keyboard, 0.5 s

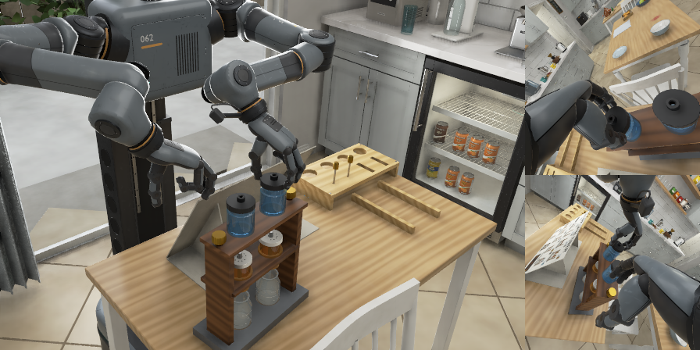R -138 547 845, 0 100 0, 90 0 44, 75, tips 17 1 124, 28 92 125, 6 92 125, -13 40 67. L 44 573 963, 0 100 0, -93 0 37, 52, tips 17 -11 124, 27 -79 125, 6 -79 125, -14 -43 56. Base. Camera 937, 2 51 86, 100 -3 0

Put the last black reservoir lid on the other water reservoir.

R> x1 L> d1 f8 w1 x15
